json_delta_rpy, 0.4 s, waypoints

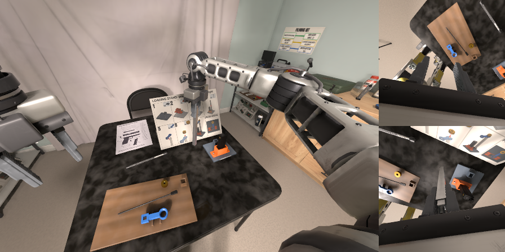R 557 -231 983, 0 1 -100, 56 -83 -1, 16. L 334 142 1089, 0 0 -100, 57 -82 0, 50. Base. Camera 121 -31 1284, 74 -29 -61, -36 -93 0

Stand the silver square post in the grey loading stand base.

{"right": {"position": {"x": 14.5, "y": -107.4, "z": -11.3}, "rotation": {"roll": -0.4, "pitch": -0.2, "yaw": -26.3}, "grip": 0.00}, "left": {"position": {"x": -0.1, "y": -0.1, "z": 0.1}}, "base": {"forward": -0.2, "left": -0.1, "turn_left": 0.0}}
